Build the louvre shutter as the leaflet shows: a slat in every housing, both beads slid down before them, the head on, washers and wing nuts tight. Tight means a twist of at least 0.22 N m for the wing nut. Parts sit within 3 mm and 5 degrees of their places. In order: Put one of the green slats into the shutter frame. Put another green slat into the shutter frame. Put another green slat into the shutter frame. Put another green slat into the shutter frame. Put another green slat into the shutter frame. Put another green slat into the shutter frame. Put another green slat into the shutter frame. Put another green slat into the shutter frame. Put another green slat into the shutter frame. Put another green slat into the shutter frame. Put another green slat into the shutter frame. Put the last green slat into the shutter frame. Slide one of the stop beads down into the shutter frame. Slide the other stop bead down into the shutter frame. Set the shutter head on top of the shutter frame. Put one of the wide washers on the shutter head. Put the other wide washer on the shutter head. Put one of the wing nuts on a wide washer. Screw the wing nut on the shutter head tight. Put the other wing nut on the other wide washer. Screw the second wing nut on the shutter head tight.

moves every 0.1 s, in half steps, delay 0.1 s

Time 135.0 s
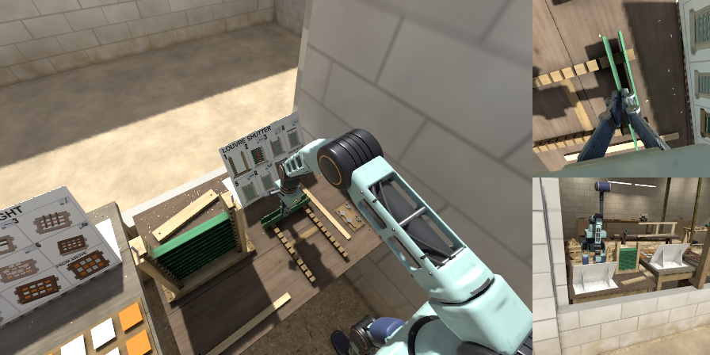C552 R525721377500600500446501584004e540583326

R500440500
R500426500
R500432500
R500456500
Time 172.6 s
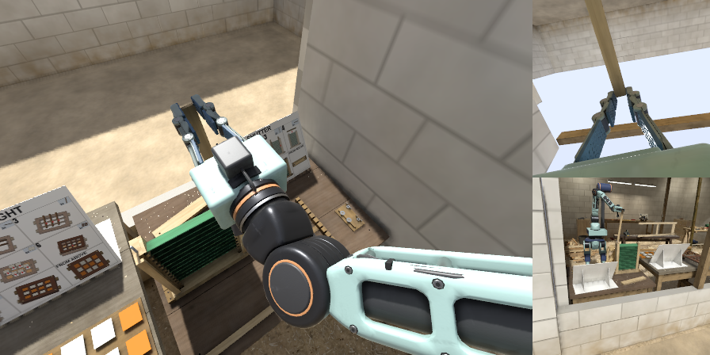C552 R474557327447500585416512447021e580513237

R500508497
R499506498
hold
hold
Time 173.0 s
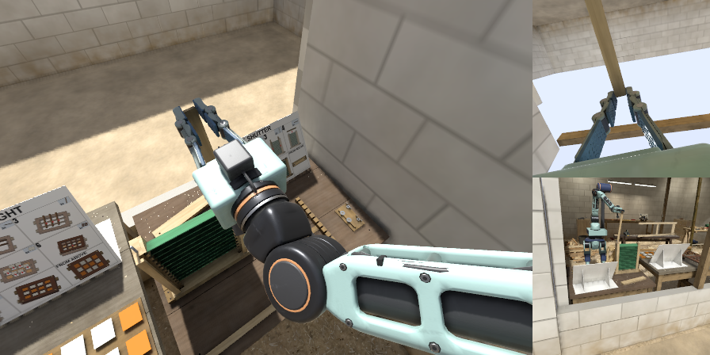C552 R474559328447500584416512447021e580514238

hold
R502502499
R502506499
R500506500
R500508500
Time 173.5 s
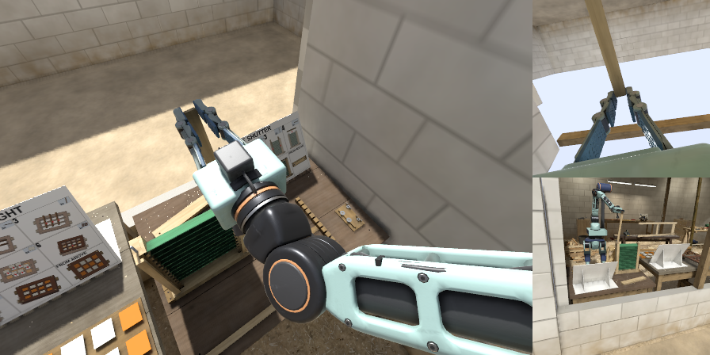C552 R474559328447500584416512447021e580514238

R500508500
R500508500
R501510502
R501510502
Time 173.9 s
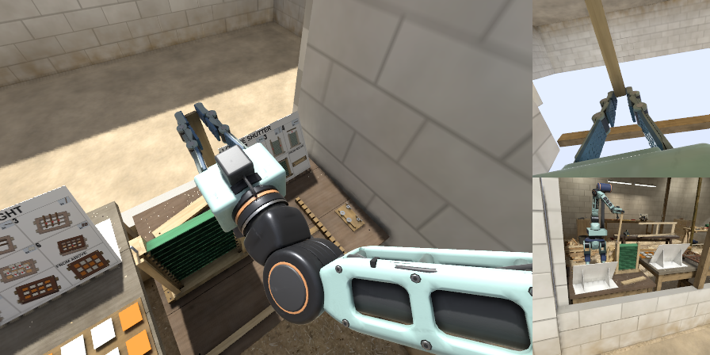C552 R474561328447500585416512447021e579514239

R501506502
hold
hold
R504516502
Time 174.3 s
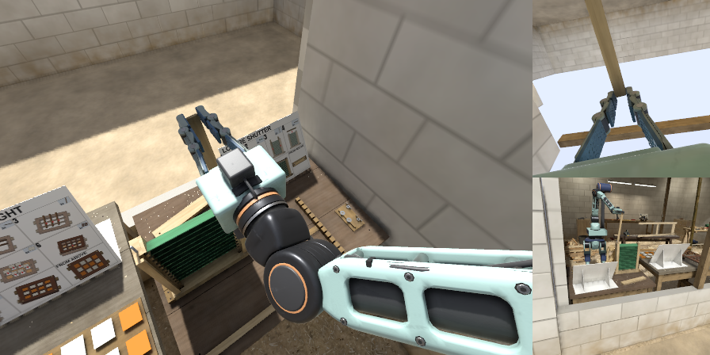C552 R475563328447500584416512447021e579514240

R507532503498500501500
R512546506498500504500
R516554509496500505500
R520562511496500505500
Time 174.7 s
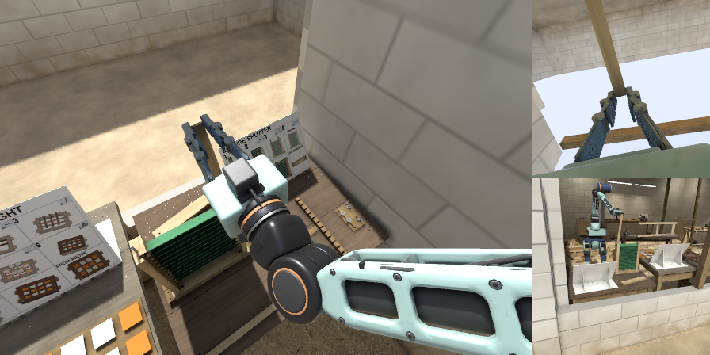C552 R476568329447500585416510447021e578516243

R520566515495500506500
R519572513495500506500e488528557
R518576512496500505500
R513584508498500504500
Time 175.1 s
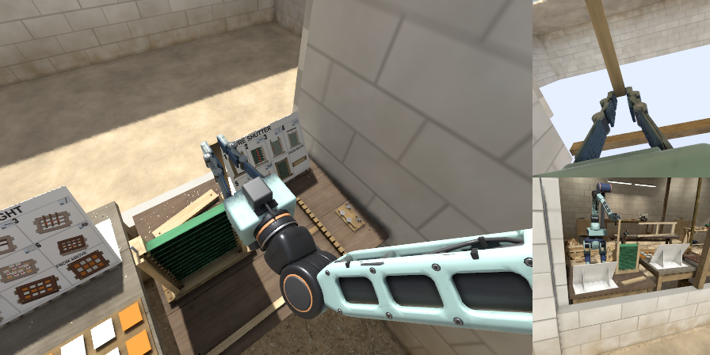C552 R480583331447500585415505447021e576520253

R505594504
R500598500
R499600498e460570569
R502598499
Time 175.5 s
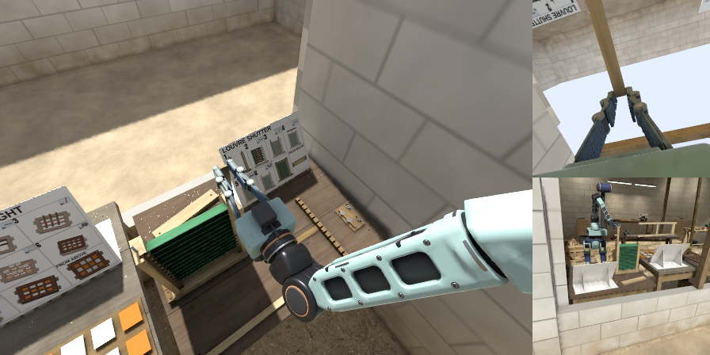C552 R482603333447500585415503447021e569531268

R502596499
R502588499
R502574499
R502542499498500501500
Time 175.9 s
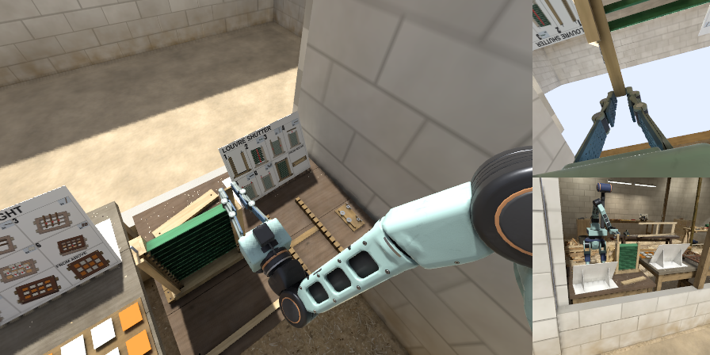C552 R482623333447500585415503447021e561546280

hold
R500498497
hold
R500500497
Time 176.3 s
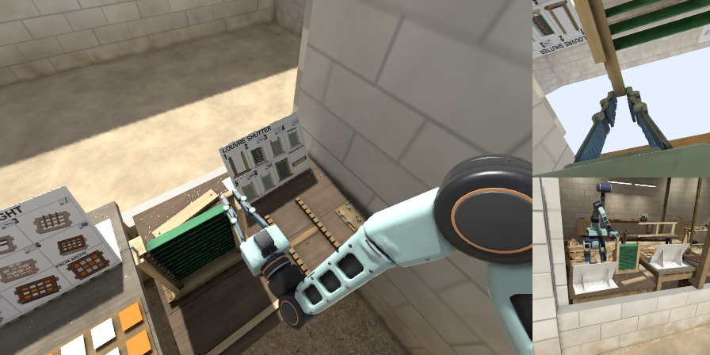C552 R482629333447500585415503447021e558551282

R502516499
R502536499
R503548500e488544521
R503546500
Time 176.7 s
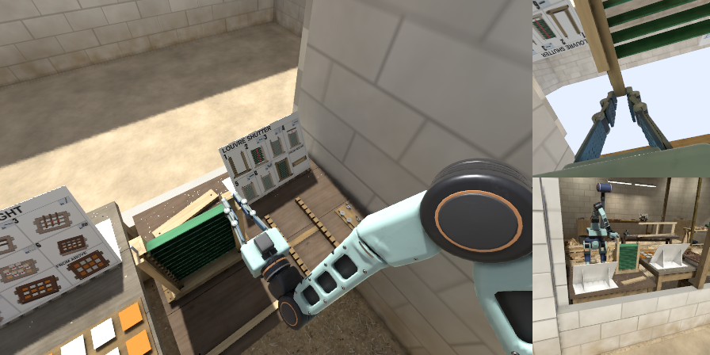C552 R482634333447499585416503447021e557554284

R503538500
R500530497500500500515
R502520499500500500513
hold
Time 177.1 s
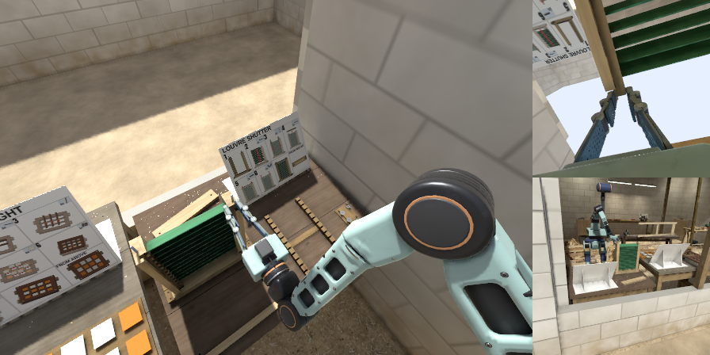C552 R482642333447499585416503447026e554562287

hold
hold
hold
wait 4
R512476489496500498500
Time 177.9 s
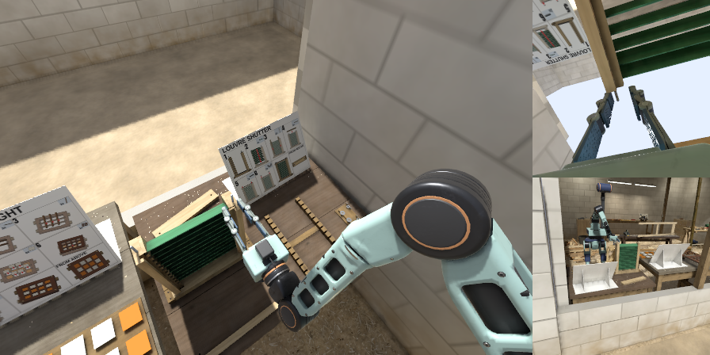C552 R483642333447499584416503447034e554563287

R526460477490500500500
R538488478480502499500
R542530488469502497500
R544548496463502496500
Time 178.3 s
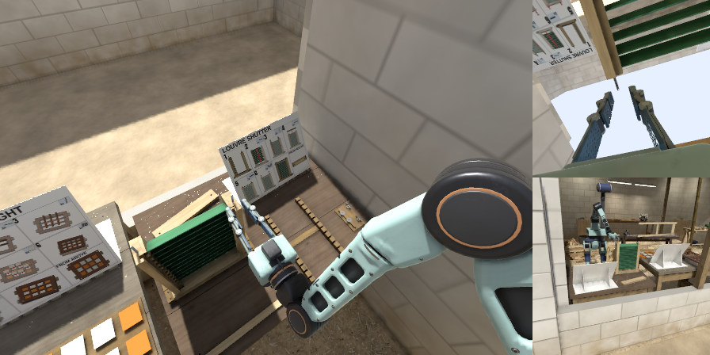C552 R488638329447506585415499447034e559554285

R547548497464502498500
R544550494464502498500e552480508
R538548495463504499500
R538548498462506497500
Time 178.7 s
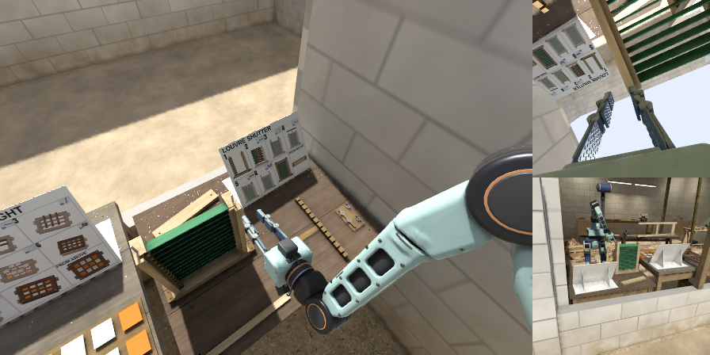C552 R497648328449529581414486450034e569549286

R532544497464506498500
R529542497464510498500
R528540498463512496500
R523538498466514497500
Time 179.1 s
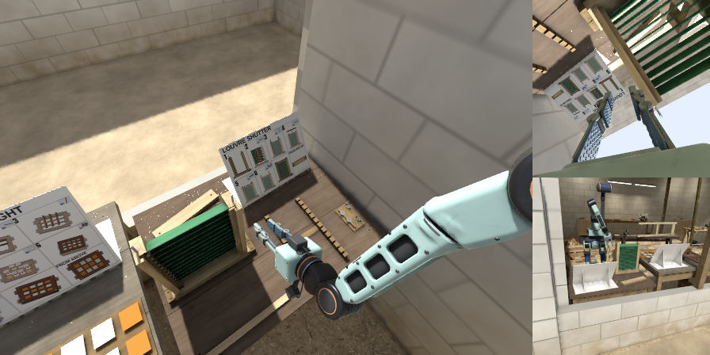C552 R505658327453550573412473461034e577546286

R520536498466514497500
R519536496466516497500
R518534497467518498500e506494498
R515536494469520497500e499498498
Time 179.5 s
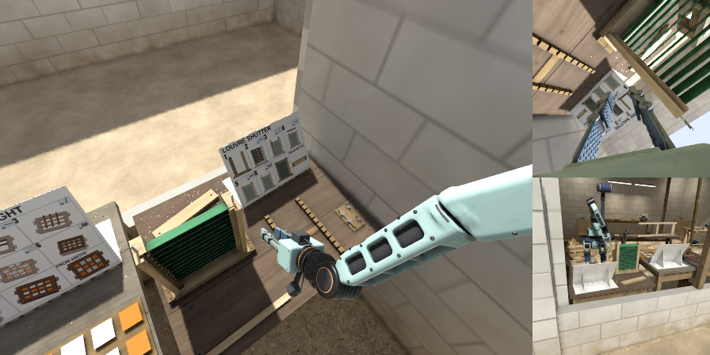C552 R509666326461568562408467479034e580543284

R516540491469520497500e491500497
R515542487471520496500e481502497
R517542486472522498500
R516546481472526498500
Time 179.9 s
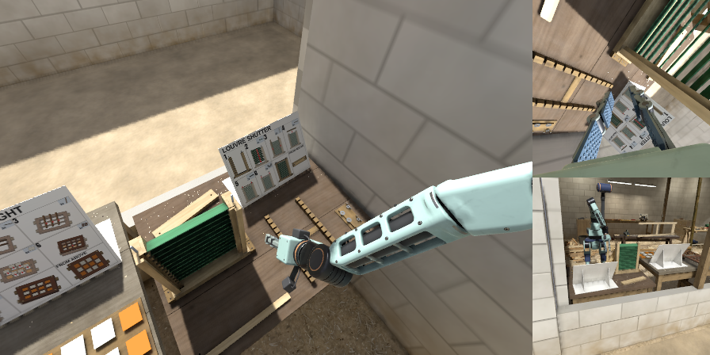C552 R513674324470581550406465501034e579543284

R516548477473526497500
R515550473475526496500
R517550471475528496500
R517552469478530496500e478528513
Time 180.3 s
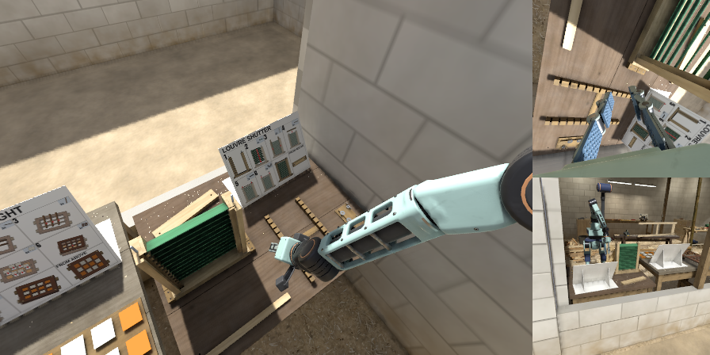C552 R516684319480590538409469526034e573546285

R516554467478530496500e484534519
R516554467479528495500e485538520
R515554465479530495500e489542522
R515554463479530495500
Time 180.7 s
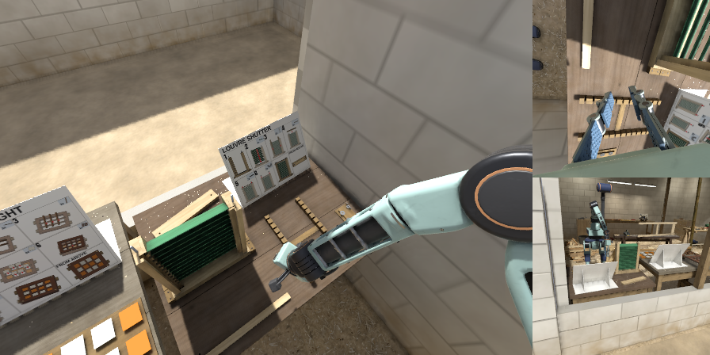C552 R519696313489596525417477550034e569553288

R515556463479530495500
R515556463481530497500
R514554464481530497500
R514560464481530497500
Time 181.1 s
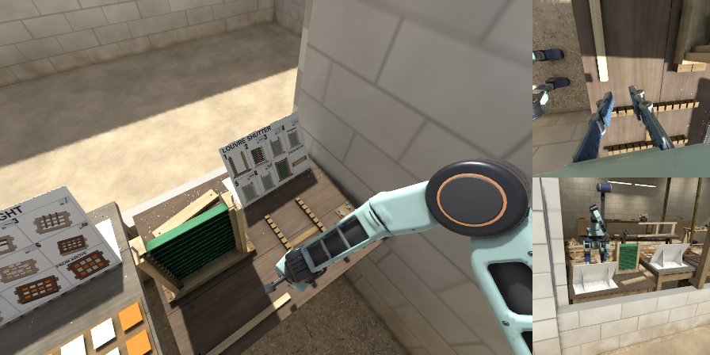C552 R522708305496599512430489571034e567563293

R511564470483526497500
R508562480491516497500
R505554489496508498500
R502530496
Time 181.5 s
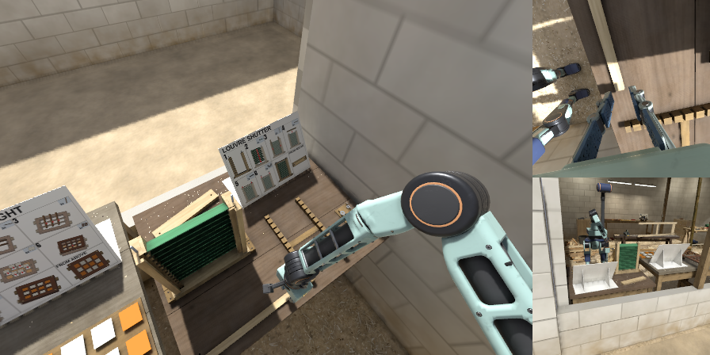C552 R524722298500600501444499583034e567576298

R500510500
hold
hold
R502510503500498500500
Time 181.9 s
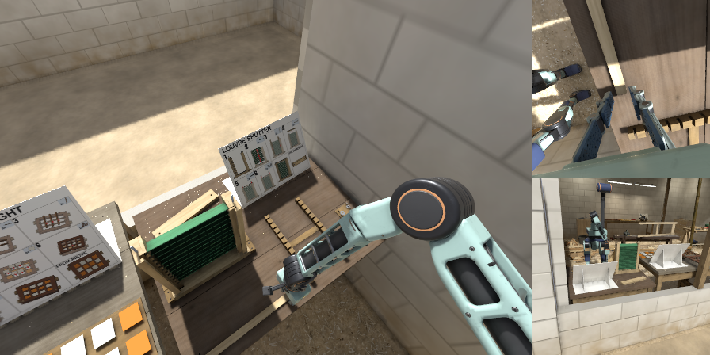C552 R524726298500600500446500584034e565579298

R506520505500496500500
R505524504
R501522502
R499514498500500500500
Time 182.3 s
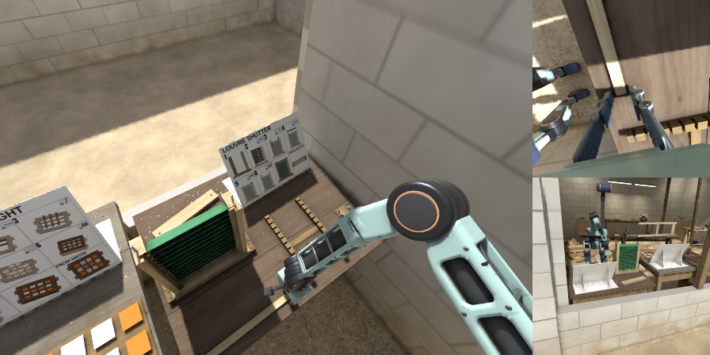C552 R525729298500600500444500583034e565582299

hold
R500500500
R501500502500500500466
hold
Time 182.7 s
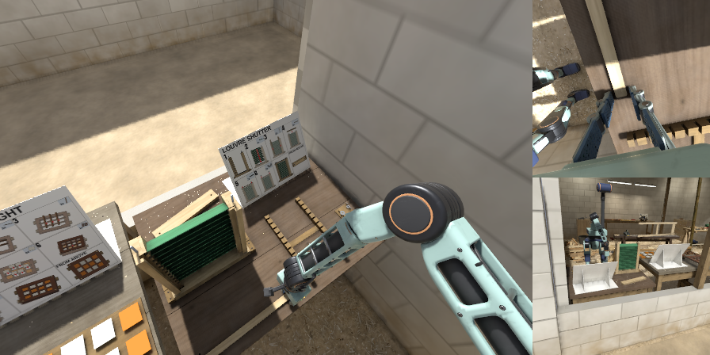C552 R525731298500600500444500583034e564584299

R500500500
hold
hold
hold
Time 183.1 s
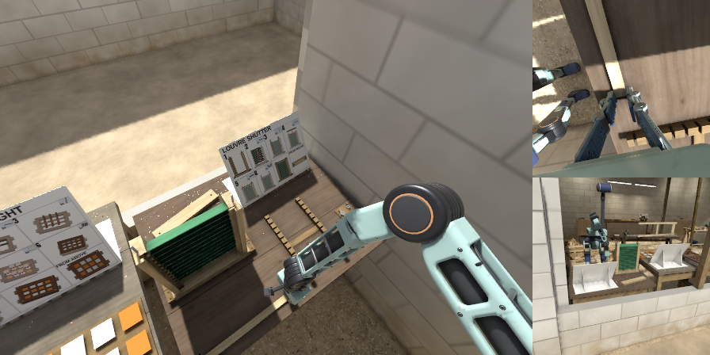C552 R525731298500600500444500583021e565584299

R500496500
R500474500
R500452500
R500442500
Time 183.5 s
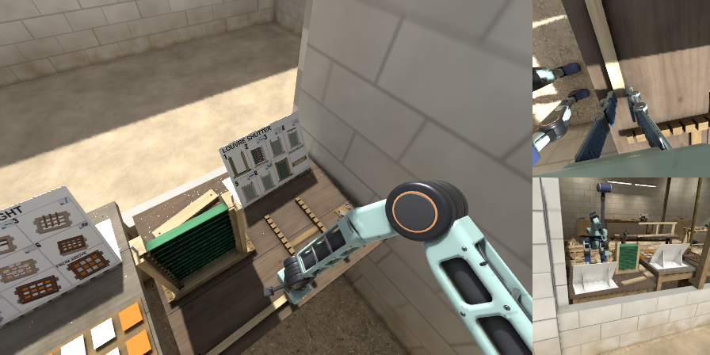C552 R525727298500600500444500583021e565582299

R500446500
R500468500
hold
R500500500
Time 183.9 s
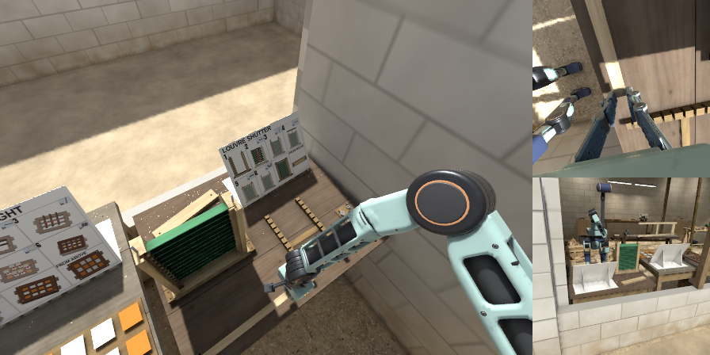C552 R525718298500600500444500583021e569573298

hold
R497494502500498500500
R483470504507492500500
R469442507516484499500
